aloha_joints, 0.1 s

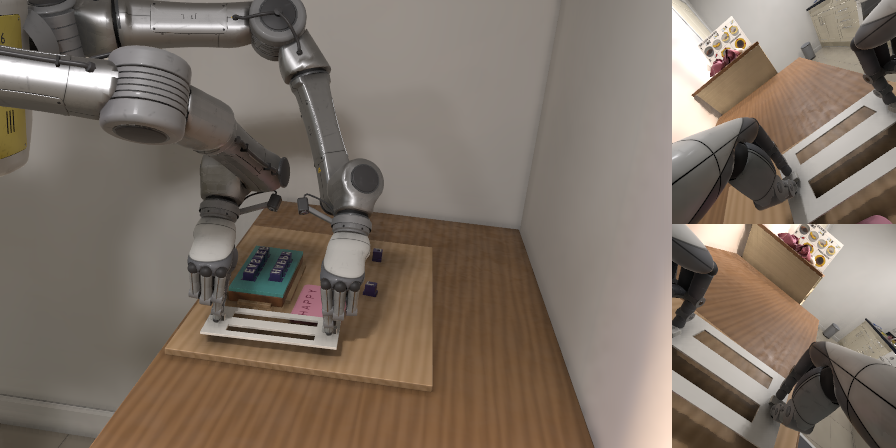R joints 94 0 -103 70 -89 97 -13, 477 96 895, 0 0 -100, 19 -98 0, 2, tips 16 35 134, 18 58 136, 7 48 68, -11 46 60. L joints 92 45 -135 84 17 23 67, 659 131 894, 0 0 -100, -19 98 0, 2, tips 16 -35 134, 18 -58 135, 7 -48 68, -11 -47 60. Torso joints 781. Base. Camera 901 -885 1431, -22 92 -33, 96 27 9
[1.612, 0.778, -2.351, 1.474, 0.290, 0.402, 1.168, 0.02, 0.016, -0.035, 0.134, 0.018, -0.058, 0.135, 0.007, -0.048, 0.068, -0.011, -0.047, 0.060, 1.642, -0.002, -1.798, 1.227, -1.559, 1.689, -0.230, 0.02, 0.016, 0.035, 0.134, 0.018, 0.058, 0.136, 0.007, 0.048, 0.068, -0.011, 0.046, 0.060, 0.781, 0.000, 0.000, 0.000]

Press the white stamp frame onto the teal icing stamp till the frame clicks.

[1.619, 0.797, -2.351, 1.497, 0.290, 0.387, 1.176, 0.00, 0.017, -0.045, 0.131, 0.020, -0.048, 0.132, 0.007, -0.048, 0.068, -0.011, -0.046, 0.060, 1.653, 0.001, -1.794, 1.239, -1.562, 1.691, -0.243, 0.00, 0.017, 0.046, 0.131, 0.020, 0.047, 0.132, 0.007, 0.048, 0.068, -0.011, 0.046, 0.061, 0.781, 0.000, 0.000, 0.000]
